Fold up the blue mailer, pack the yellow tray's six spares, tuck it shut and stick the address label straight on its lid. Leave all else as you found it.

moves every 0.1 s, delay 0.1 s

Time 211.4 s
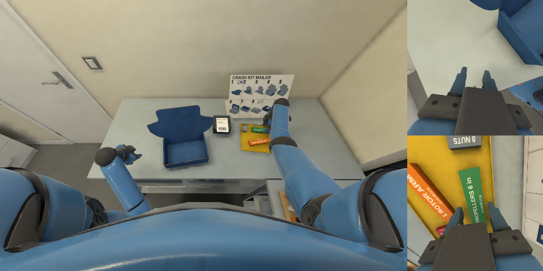C558 R607698380500600500512500599058e579624307 L408676326500589546576530442038e449656238 E500558

R500509500e501499503
R500511500
R500511499
R500508500
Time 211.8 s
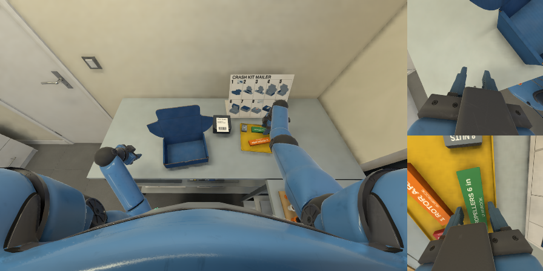C558 R607702380500600500512500599058e579622308 L408675326500589546576530442038e449656239 E500558

R500504500
hold
hold
R500499500500500500480
hold
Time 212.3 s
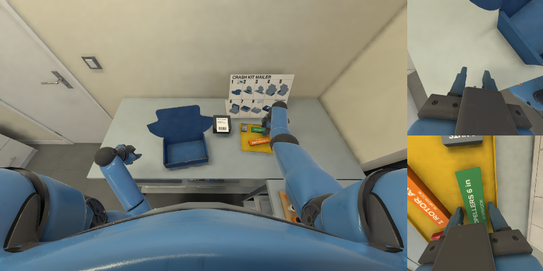C558 R607703380500600500512500599058e580622309 L408675326500589546576530442038e449656239 E500558

hold
hold
hold
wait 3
R500493499
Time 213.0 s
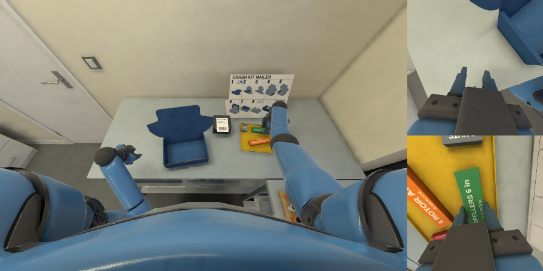C558 R607703380500600500512500599041e580622309 L408675326500589546576530442038e449656239 E500558

R499486499
R495478496501500500500
R489472491502499499500
R482474485504498499500
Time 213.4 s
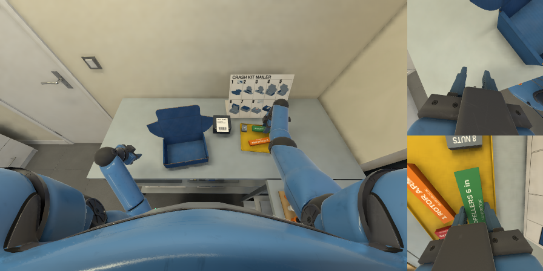C558 R605696379500600502512498599041e576629302 L408675326500589546576530442038e449656238 E500558

R475479480506498499500
R471482476507498498500
R470483475507497498500
R469484475507497498500
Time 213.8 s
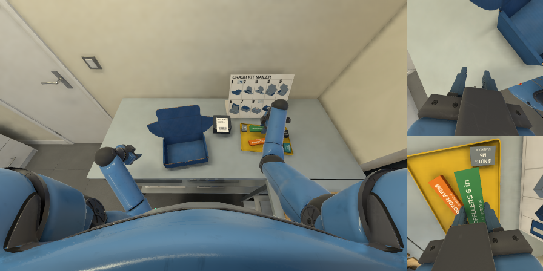C558 R595686370503599511508488599041e568643287 L408675326500589546576530442038e449656239 E500558

R468485475506497499500
R465488475505497500500
R461492477503497501500
R459495479502497502500
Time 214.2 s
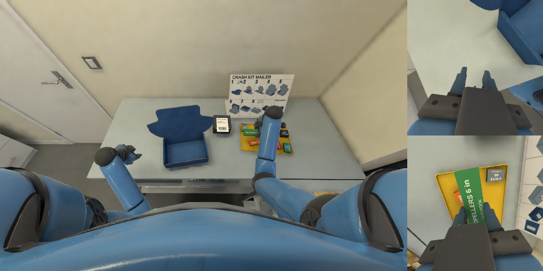C558 R580680360504598521504479598041e560651273 L408675326500589546576530442038e449656239 E500558

R459496481501497502500
R459496482501497502500
R458496482501497503500
R457497482501497503500
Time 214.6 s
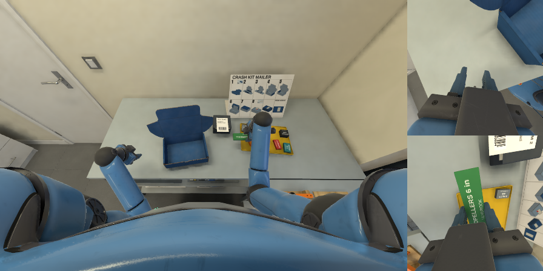C558 R562678351501597523500477597041e555654264 L408675326500589546576530442038e449656239 E500558

R458497482501497502500
R458497482501497502500
R456497482501497503500
R456497482501496503500
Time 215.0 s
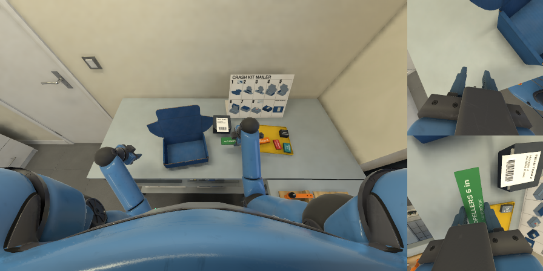C558 R543677343497597525496475597041e552655257 L408675326500589546576530442038e449656239 E500558

R458496482501496503500
R458496484500497502500
R458498486499498502500
R457501490498498502500
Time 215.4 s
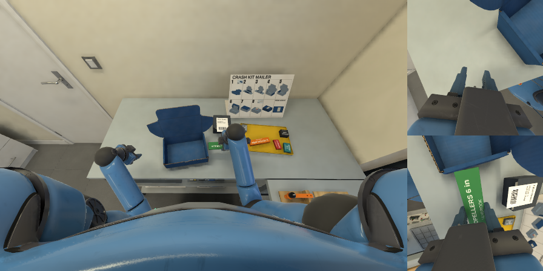C558 R524675336493596526492474596041e549656254 L408675326500589546576530442038e449656239 E500558

R455502495496498501500
R455501498496498500500
R456500498496497500500
R456501498495498500500
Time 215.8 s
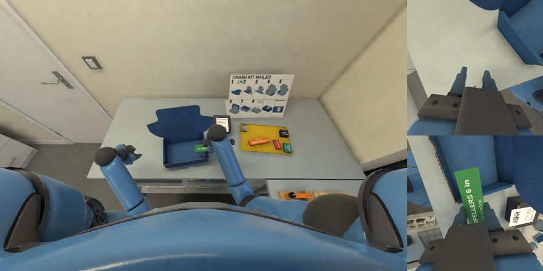C558 R504676334492598521490479597041e543654260 L408675326500589546576530442038e449656239 E500558

R456501497495498500500
R456502496495498500500
R456503497495498500500
R463512498495498499500
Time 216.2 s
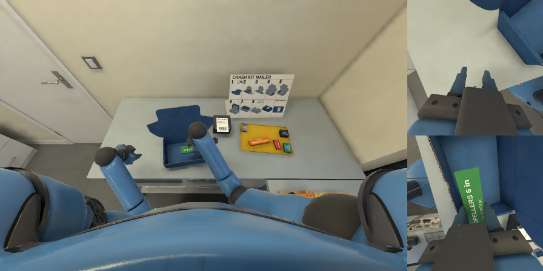C558 R484677333492599513487486598041e533650268 L408675326500589546576530442038e449656239 E500558

R473524497495499497500
R485534497494499496500
R496538497494500496500
R502532498496500497500
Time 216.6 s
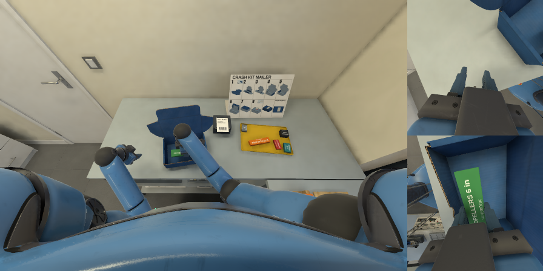C558 R474689332497600504484496599041e528647271 L408676326500589546576530442038e449656239 E500558

R502523499497500498500
R501514500
R501509500
R500509500
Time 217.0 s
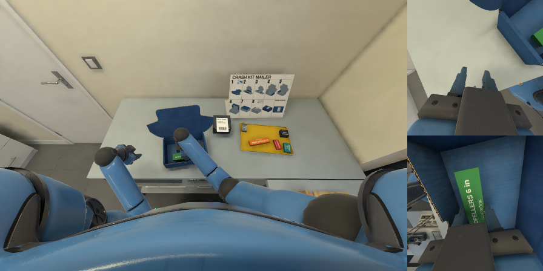C558 R475697331500600500485500599041e527647272 L408675326500589546576530442038e449656239 E500558

R500511500
R500511500
R501509500
R501505500
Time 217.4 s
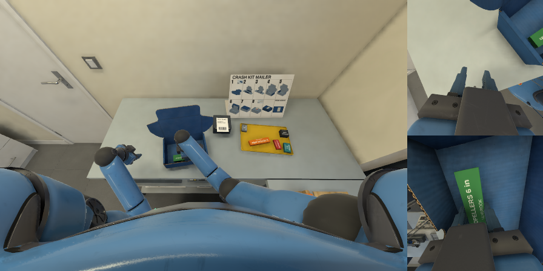C558 R475703331500600500485500599041e528647272 L408675326500589546576530442038e449656239 E500558

hold
hold
R500501500500500500511
hold
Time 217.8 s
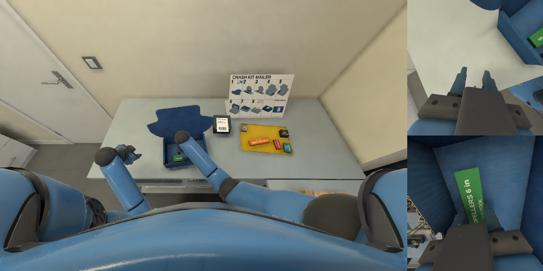C558 R475703332500600500485500599041e528648272 L408675327500589546576530442038e449656239 E500558

hold
hold
hold
hold
hold
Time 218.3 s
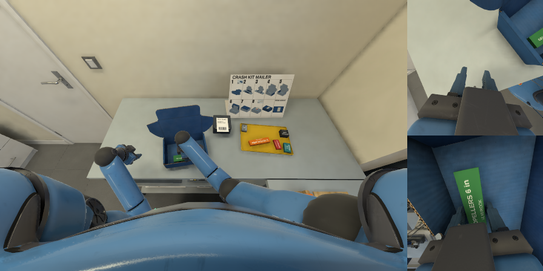C558 R475703331500600500485500599052e528648271 L408675326500589546576530442038e449656239 E500558

hold
R500499500
hold
R500499500
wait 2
R500492499
R499483499
R499471500502500501500
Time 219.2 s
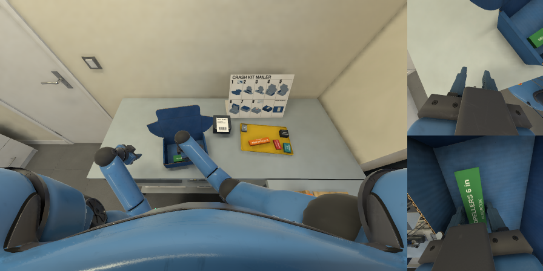C558 R475701331500600500485500599052e528647271 L408675326500589546576530442038e449656239 E500558

R499461501504500503500
R502456502506500505500
R508457503507500506500
R523470504507500504500
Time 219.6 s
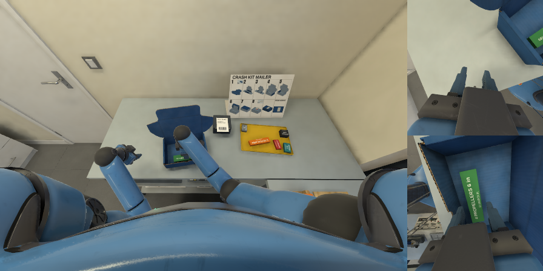C558 R475684332494600508485492599052e530649270 L408676326500589546576530442038e449656239 E500558

R538485504506500502500
R546495504505500501500
R548499503505500500500
R548501503504500500500
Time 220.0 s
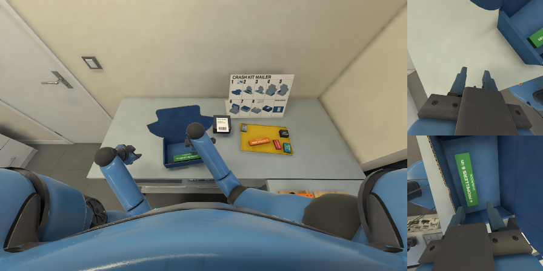C558 R489677333490598516485483597052e537652265 L408676326500589546576530442038e449656239 E500558

R548501503504500499500
R548501503505500499500
R548501503504500499500
R547501505503500499500
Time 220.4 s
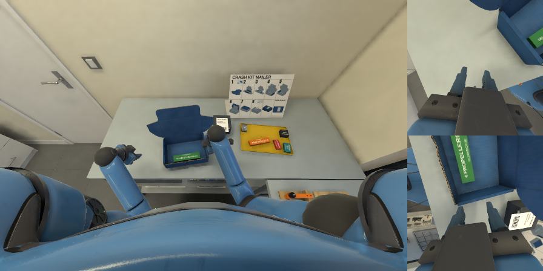C558 R513678335491597523485476596052e549655254 L408675326500589546576530442038e449656239 E500558

R546502508501500499500
R545504511499500498500
R545504514497500497500
R545505516496500497500
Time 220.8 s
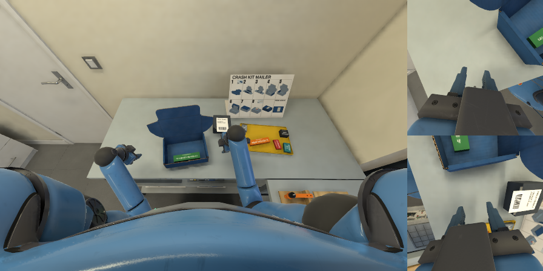C558 R533679338492597523484476596052e552656254 L408675327500589546576530442038e449656239 E500558

R546507516496500497500
R546507515497500497500
R546506514497500497500
R545506514497500497500
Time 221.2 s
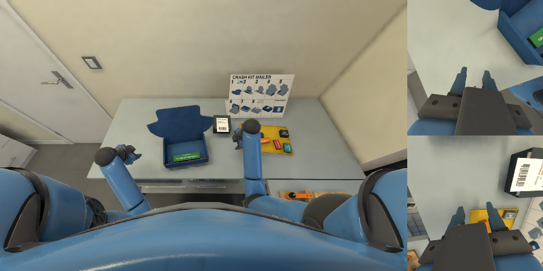C558 R554682345495598518483482597052e555654261 L408675326500589546576530442038e449656239 E500558

R544506515496500497500
R545506516496500497500
R545506516497500497500
R545507516497500498500
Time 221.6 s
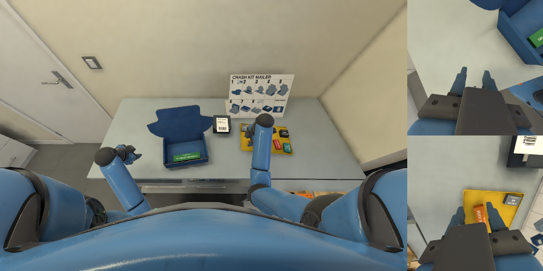C558 R574685351499599512482488598052e560651271 L408675326500589546576530442038e449656239 E500558

R543508516496500498500
R537514513495500498500
R529521509494500499500
R516521505495500500500
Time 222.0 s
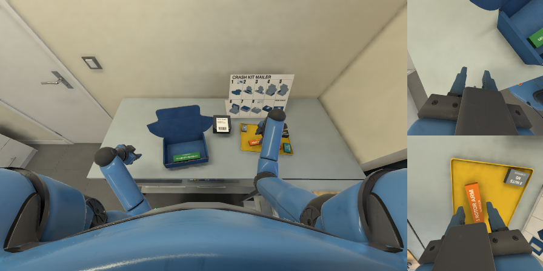C558 R591690357501600505482495598052e567646281 L408675326500589546576530442038e449656239 E500558

R504516501497500500500
R500511499498500500500
R500509499
R501510499
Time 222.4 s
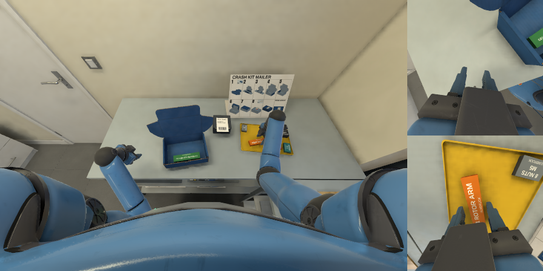C558 R594697358500600500482500598052e568645283 L408675326500589546576530442038e449656239 E500558

R501512499
R501511500
R500509500
hold
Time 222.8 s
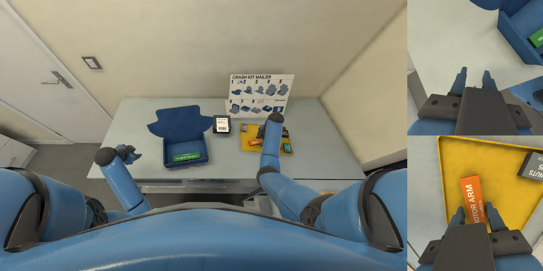C558 R595702358500600500482500598052e568646282 L408675326500589546576530442038e449656239 E500558

hold
R500499500501500500480
R500500500
R500500500500500500500
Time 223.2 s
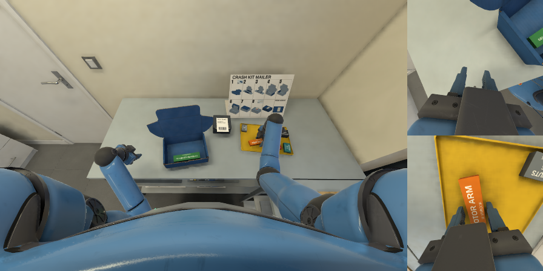C558 R595703358500600500482500598052e568646282 L408675326500589546576530442038e449656239 E500558

hold
hold
hold
hold
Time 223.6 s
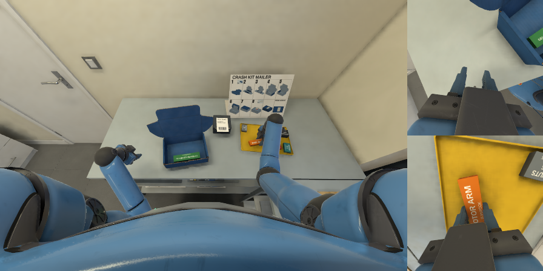C558 R594703358500600500482500598035e568646282 L408675326500589546576530442038e449656239 E500558

R500500500500500500496
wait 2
R500493500
R499485500
R493475497502500500500
R485468494504500500500
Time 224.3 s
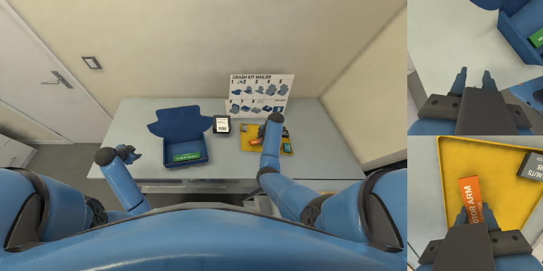C558 R594698357500600501482499598035e567646281 L408675326500589546576530442038e449656239 E500558

R474471489506501499500
R466477485508501499500
R462481483509501499500
R461482485510501499500
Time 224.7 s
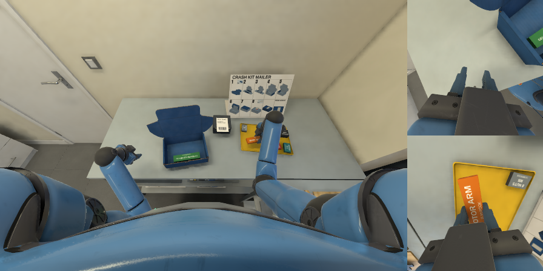C558 R582686353502599512483489598035e561652270 L408675326500589546576530442038e449656239 E500558

R461485485509500500500
R460488484507500501500
R458490484504500502500
R455492485502500504500
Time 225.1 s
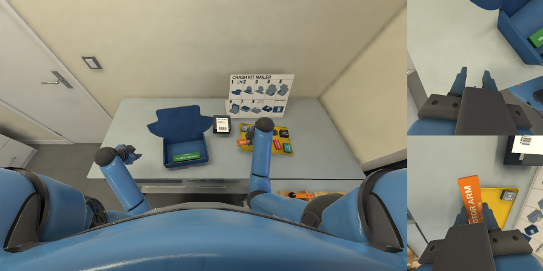C558 R564680346503597524484477596035e555655258 L408675326500589546576530442038e449656239 E500558

R455494487501499504500
R455495487500499504500
R454495487500500504500
R454495488500500504500
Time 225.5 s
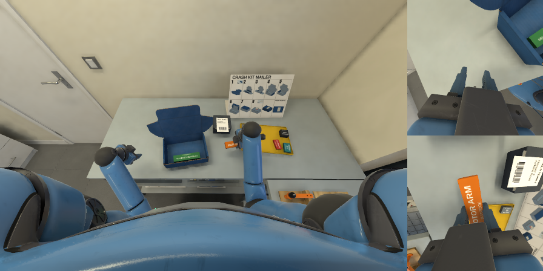C558 R545677340498597526484474595035e552656253 L408675326500589546576530442038e449656239 E500558

R454495489500499504500
R454495489500499504500
R454497492499499503500
R454500495497500502500
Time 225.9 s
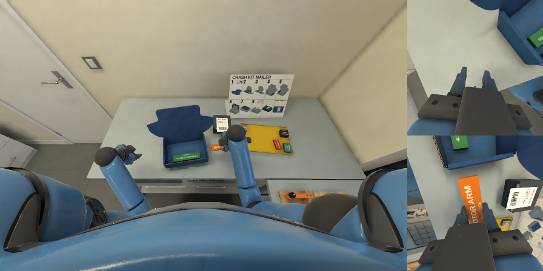C558 R524675335493596526485473595035e550656254 L408675326500589546576530442038e449656239 E500558

R453502495496500501500
R452503496495500501500
R451503497495500500500
R452501497495500500500
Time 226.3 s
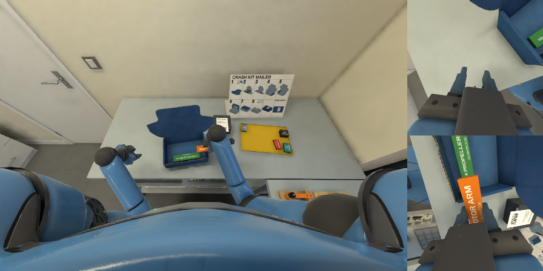C558 R503676334492598520485479597035e542654261 L408675326500589546576530442038e449656239 E500558

R453501497495499501500
R455503496495499500500
R457508496494500499500
R461514496494500498500
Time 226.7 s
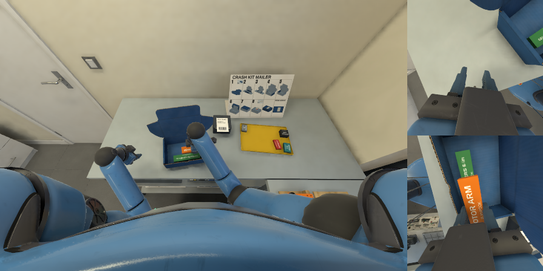C558 R483678332493599512484487598035e532650268 L408675326500589546576530442038e449656239 E500558

R476526497494500497500
R491536497493500496500
R500530498495500496500
R502519499497500497500
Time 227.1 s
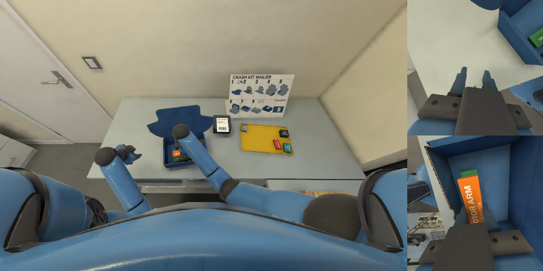C558 R474690331499600502484498599035e527647272 L408676326500589546576530442038e449656239 E500558

R502511500
R501508501
R500509500
R500511500
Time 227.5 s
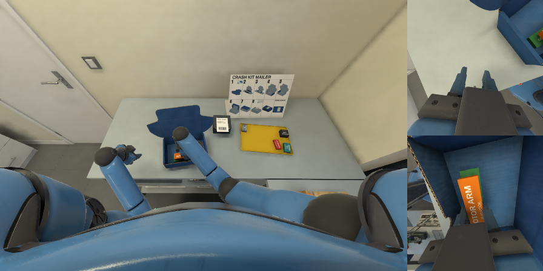C558 R474695331500600500484500599035e527647272 L408675326500589546576530442038e449656239 E500558

R501510500
R501507500
R500504500
hold
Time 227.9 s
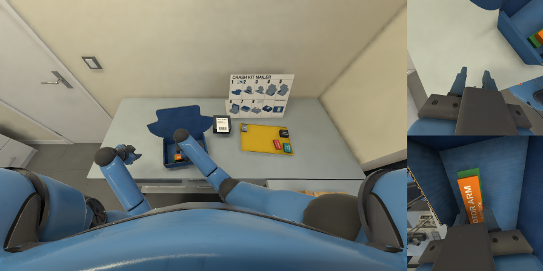C558 R474699331500600500484500599035e527647272 L408675326500589546576530442038e449656239 E500558

R500501500
hold
R500501500500500500514
R500501500500500500513
hold
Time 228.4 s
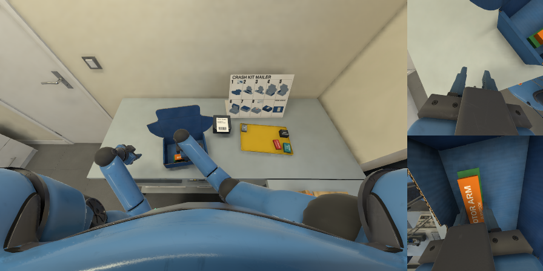C558 R474699331500600500484500599035e527647272 L408675327500589546576530442038e449656239 E500558

hold
hold
hold
hold
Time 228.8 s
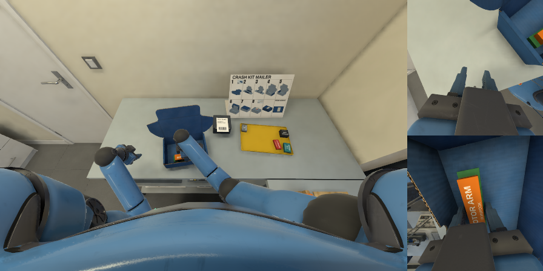C558 R474699331500600500484500599048e527647272 L408675326500589546576530442038e449656239 E500558

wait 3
R500493500
R500484500
R500471501502500502500
R501461502505501505500
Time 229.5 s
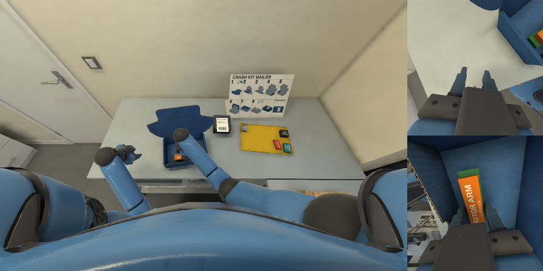C558 R474694331500600501484499599048e528647272 L408675326500589546576530442038e449656239 E500558

R508459502507503506500
R518463503508505507500
R533477504507509506500
R545492504505513503500
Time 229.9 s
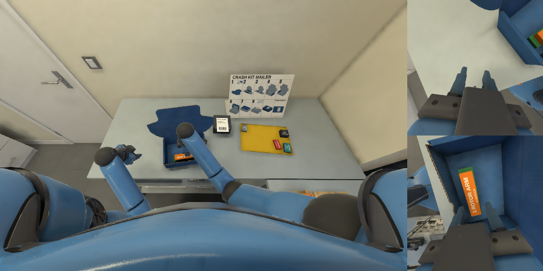C558 R480678333490599512491487599048e534651267 L408676326500589546576530442038e449656239 E500558

R548498504504514502500
R547499504504514503500
R548500503503514503500
R550501501503514502500
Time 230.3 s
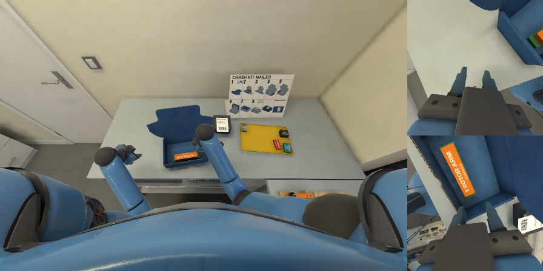C558 R501677334489597521513481597048e545654259 L408675326500589546576530442038e449656239 E500558

R550502502504514502500
R549502504503515502500
R549502505502516501500
R548503506501517501500
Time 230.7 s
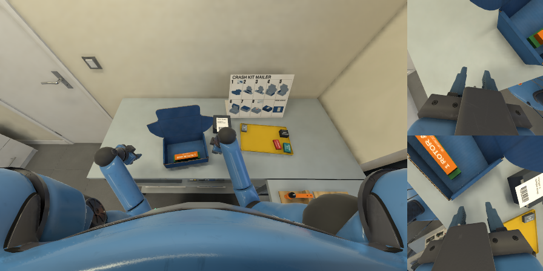C558 R523677335491596527535478591048e551656250 L408675327500589546576530442038e449656239 E500558

R547503507500518501500
R547502508500518501500
R548503509499518500500
R549505510499518500500
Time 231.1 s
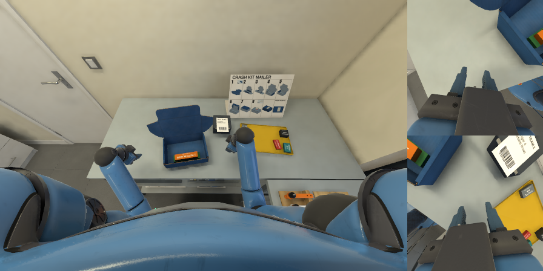C558 R544678338496596529558479579048e553656249 L408675326500589546576530442038e449656239 E500558

R549504510500519501500
R548503509500519501500
R548504508499518500500
R548505508499518500500
